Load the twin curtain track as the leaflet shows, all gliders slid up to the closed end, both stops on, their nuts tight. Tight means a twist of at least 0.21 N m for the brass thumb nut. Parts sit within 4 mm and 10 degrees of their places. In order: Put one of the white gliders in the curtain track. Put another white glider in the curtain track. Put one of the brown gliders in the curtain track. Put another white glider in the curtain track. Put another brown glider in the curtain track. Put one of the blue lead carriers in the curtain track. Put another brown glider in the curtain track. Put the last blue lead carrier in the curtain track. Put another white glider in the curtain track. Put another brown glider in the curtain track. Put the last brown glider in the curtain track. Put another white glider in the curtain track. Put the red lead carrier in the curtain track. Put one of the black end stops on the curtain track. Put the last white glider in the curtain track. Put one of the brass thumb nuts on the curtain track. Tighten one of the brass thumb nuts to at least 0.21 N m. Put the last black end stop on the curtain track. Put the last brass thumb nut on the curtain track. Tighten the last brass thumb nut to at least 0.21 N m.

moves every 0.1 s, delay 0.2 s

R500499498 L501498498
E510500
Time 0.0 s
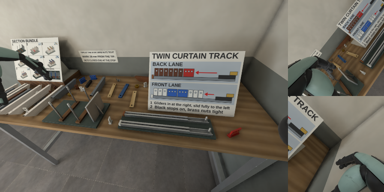C540 R628546317499600499533501595081t513490603i518589604m503589605e576553278 L430536305501600500466500406081t513510603i518411604m503410605e370539260 E520528

E535500
E567500
E595500
E607500
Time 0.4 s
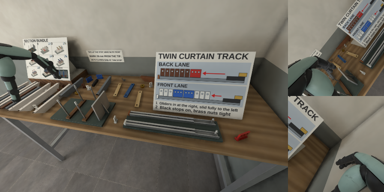C539 R638546301499600499544501590081t513490603i518589604m503589605e582553268 L440536313501600499455500411081t513510603i518411604m503410605e375539275 E527528

E599500
E572500
hold
hold
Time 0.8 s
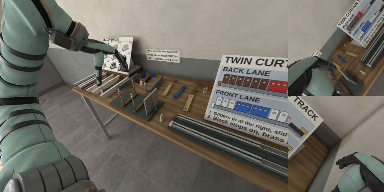C536 R656547243499600500575501567081t513490603i518589604m503589605e591554234 L477537329501600499425500434081t513510603i518411604m503410605e403540319 E549528

hold
hold
hold
hold
hold
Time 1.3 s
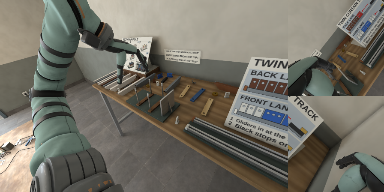C535 R657547228499600500581501559081t513490603i518589604m503589605e591555225 L486538331500600499419500442081t513510603i518411604m503410605e412540328 E554528

R499496498 L499497498
R498490497e498492498 L498491498e499493499
R498483497e496484496 L498484498e497484497
R497477497501500499500e494478495 L498479497501500499500e496478497
R497474497e494474494 L498475496e497475497
R498474497e495473493 L498474497e498473497
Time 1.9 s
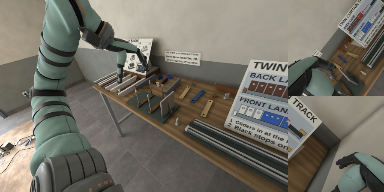C534 R658546229499600500581501559081t513490603i518589604m503589605e592552225 L488537332501600499419500442081t513510603i518411604m503410605e413539328 E554528

R500479498e495476494 L500477499e498475497
R501482499e495479495 L501480499e498477498
R500482499e495478495 L500481499e497478498
R499480498e494476495 L500479498e496476497
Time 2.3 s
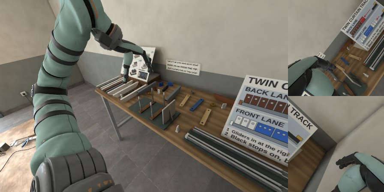C533 R663546232499600501581500559081t513490603i518589604m503589605e595552227 L493537335501600500418501442081t513510603i518411604m503410605e417540331 E554528

R499477498e494474495 L499477498e497474497
R499478498e495474495 L499477498e498475497
R500480499e495476496 L500479499e498476498
R500481499e495476496 L501480499e498476498
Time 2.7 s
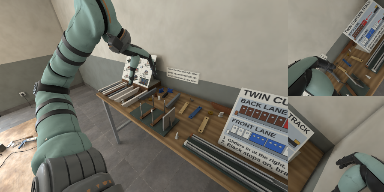C532 R668548235499600501581500559081t513490603i518589604m503589605e596550227 L498539339501600499418501442081t513510603i518411604m503410605e420538333 E554528

R500479499e495474496 L501478499e498475497
R500480499500500500500e496475496 L500478499500500500500e498475498
R500479499e496474496 L500478499e499476498
R500481499e496475497 L500480498e499477499
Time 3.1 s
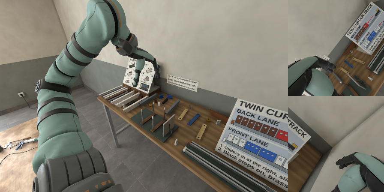C531 R671550237499600501581500559081t513490603i518589604m503589605e598551228 L502540342501600499418501443081t513510603i518411604m503410605e423539335 E554528

R500486499500500500500e495479498 L500485498e497480499
R500492499 L501491499500500500500
hold
R501500498
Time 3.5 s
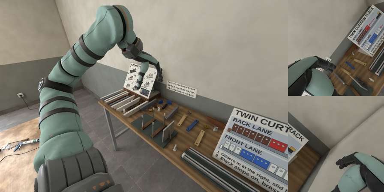C530 R675553240499600501581501559081t513490603i518589604m503589605e599550229 L506543344501600499418500443081t513510603i518411604m503410605e425540337 E554528

hold
R500498498500500500500
hold
E495502
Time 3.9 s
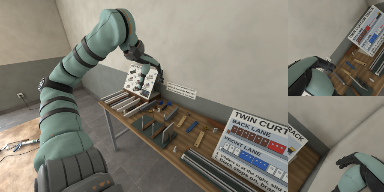C530 R675553240499600500581501558081t513490603i518589604m503589605e599551229 L506543345501600499418500443081t513510603i518411604m503410605e425540337 E554528

E474511
E443524
E410537
E387546
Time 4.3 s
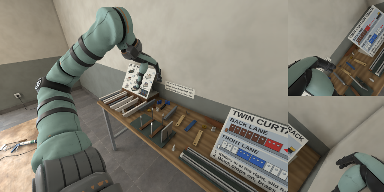C531 R675553245499600500579501561081t513490603i518589604m503589605e599550232 L502543345501600499420500440081t513510603i518411604m503410605e422540335 E553529

E380549
E392545
L500498498 E419534
hold
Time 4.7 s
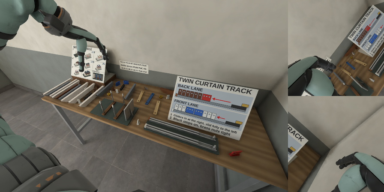C543 R645548328499600500540501591081t513490603i518589604m503589605e585545281 L446538333501600500458500409081t513510603i518411604m503410605e380535286 E524541

R500498498
hold
hold
hold
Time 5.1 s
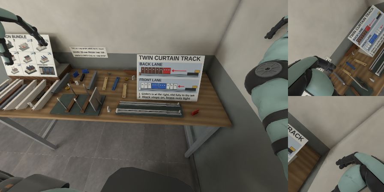C548 R621546357499600499520501598081t513490603i518589604m503589605e572544298 L425536320501600500478500402081t513510603i518411604m503410605e371533260 E512546

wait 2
B502500501
B511498505
B524495512
B536493518
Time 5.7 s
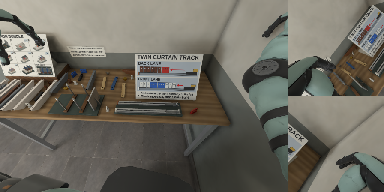C548 R620545358499600500520501598081t513490603i518589604m503589605e572543301 L424536320501600500479500402081t513510603i518411604m503410605e371533261 E512546

B546492523
B553490526
B556490527
B554491526
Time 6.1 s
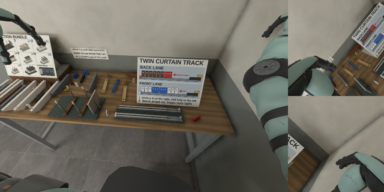C548 R620546359499600500520501598081t513490603i518589604m503589605e573543304 L425536321501600500479500402081t513510603i518411604m503410605e372532263 E512546

B547492524
B538493519
B526495513
B512497506
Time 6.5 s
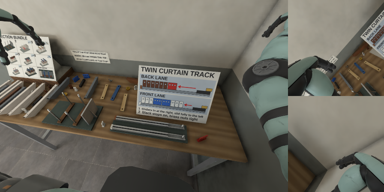C549 R619547358498600499520501598081t513490603i518589604m503589605e570543297 L424536319501600499479500402081t513510603i518411604m503410605e370533257 E512546

hold
hold
hold
hold
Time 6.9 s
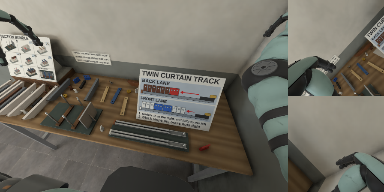C549 R619546357499600499520501598081t513490603i518589604m503589605e571543297 L424536319501600500479500402081t513510603i518411604m503410605e370533257 E512546

hold
hold
hold
hold
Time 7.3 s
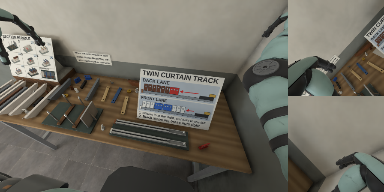C549 R620546358499600499520501598081t513490603i518589604m503589605e572543299 L424536320501600500479500402081t513510603i518411604m503410605e371533260 E512546

hold
L502506498500504500500t500499500i500501500m500502500
L504515500500508500500t500493501i500507501m500507500
L506523501500512500500t500489501i500512501m500512500
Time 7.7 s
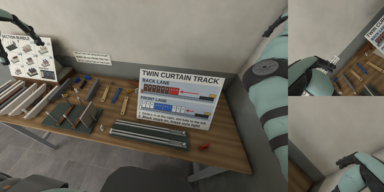C549 R620546358499600499520501598081t513490603i518589604m503589605e571543299 L424536320501600500478500402081t513510603i518411604m503410605e370534259 E512546

L507530500500515500500t500485501i500514501m500512500
L508533499500517500500t500487500i500512500m500512500
L508534499500517500500t500488500i500511500m500512500
L508533499500517500500t500488500i500511500m500512500
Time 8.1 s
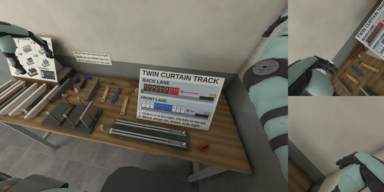C549 R620546358499600499520501598081t513490603i518589604m503589605e571543299 L427548320501600499459500409061t513497605i518425606m503423605e368542258 E512546

L508533499500517499500t500489500i500511500m500512500
L509533499500517499500t500492499i500504499m500502499
L509533500501517500500t500501500i500502500m500501500
L508533500501517500500t500498500i500502500m500503500
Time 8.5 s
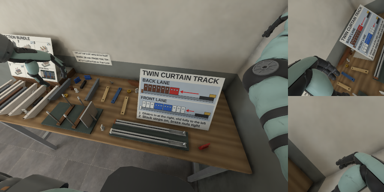C549 R620546358499600499520501598081t513490603i518589604m503589605e572543299 L430562321501600499440500420036t513485605i518437606m504436605e368549257 E512546

L508533499500517500500t501491498i500508498m500505499
L508533499500517500500t500499500i500502500m500501500
L508533500500517500500t500495499i500504499m500502499
L508533500500517500500t499503501i500497501m500500501
